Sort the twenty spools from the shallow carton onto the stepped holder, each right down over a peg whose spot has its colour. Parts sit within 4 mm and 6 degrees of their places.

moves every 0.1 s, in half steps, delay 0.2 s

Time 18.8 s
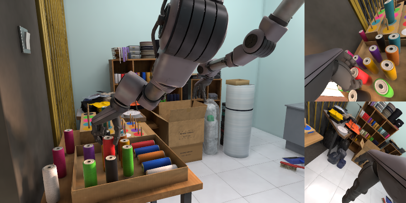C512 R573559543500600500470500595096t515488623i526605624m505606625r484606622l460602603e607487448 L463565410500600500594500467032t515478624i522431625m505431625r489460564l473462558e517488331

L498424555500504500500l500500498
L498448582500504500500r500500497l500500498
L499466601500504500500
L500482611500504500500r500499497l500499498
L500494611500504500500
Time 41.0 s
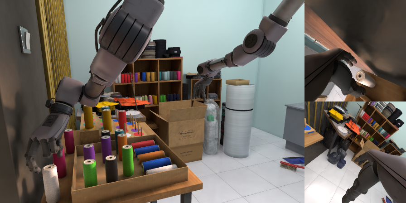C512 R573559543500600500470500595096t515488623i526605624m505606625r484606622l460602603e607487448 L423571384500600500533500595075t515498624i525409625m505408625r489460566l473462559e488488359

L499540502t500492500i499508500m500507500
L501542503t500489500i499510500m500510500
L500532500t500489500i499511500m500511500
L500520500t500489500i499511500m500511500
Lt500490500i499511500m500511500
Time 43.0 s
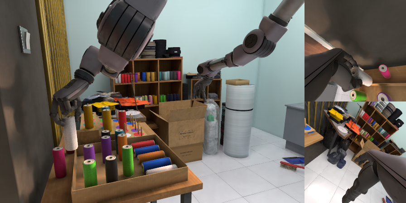C512 R573559543500600500470500595096t515488623i526605624m505606625r484606622l460602603e607487448 L434546410500600500576500565031t515477624i522431625m505431625r488459558l473461553e492489354

L540490590502538501500
L540492590500538500500r500499499l500499499
L538492589500538500500
L538490589502538501500
L538490589502538501500
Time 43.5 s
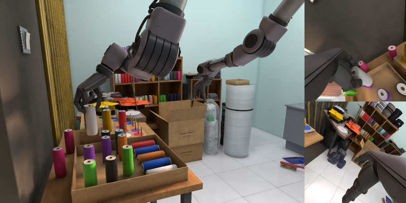C512 R573559543500600500470500595096t515488623i526605624m505606625r484606622l460602603e606487448 L444544433500600499593500537031t515477624i522431625m505431625r488458556l472460551e504497367

L540492590500538500500
L540490590501538498500
L538490589503538499500
L538492587502536501500
L540496590500536500500
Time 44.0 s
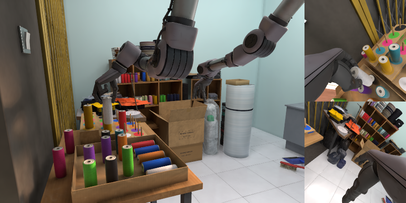C512 R573559543500600500470500595096t515488623i526605624m505606625r484606622l460602603e607487448 L455541458500600499600500501031t515477624i522431625m505431625r488457556l472460551e516501384

L543502594501536498500
L539516588503528499500
L531530574502520501500
L520538546
L510536519503504499500
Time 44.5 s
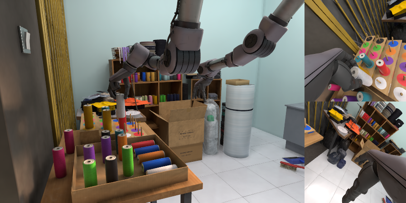C512 R573559543500600500470500595096t515488623i526605624m505606625r484606622l460602603e607487448 L466544484500600499595500469031t515477624i522431625m505431625r488457556l472460551e526499403

L502524504
L498508499500500500500
hold
hold
L501518498503500499500
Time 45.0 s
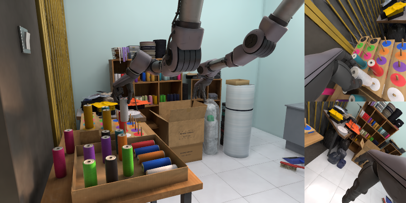C512 R573559543500600500470500595096t515488623i526605624m505606625r484606622l460602603e607487448 L467549487500600500594500467031t515477624i522431625m505431625r488457556l472460551e526498405

L501538498
L501552498
L499556502
L499556502
L500550500
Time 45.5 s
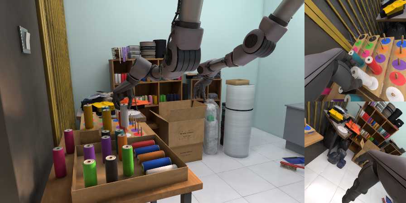C512 R573559543500600500470500595096t515488623i526605624m505606625r484606622l460602603e607487448 L467557486500600501594500467031t515477624i522431625m505431625r488457556l472460551e526498405

L501540498
L500526500
L500512500t500484496
hold
hold
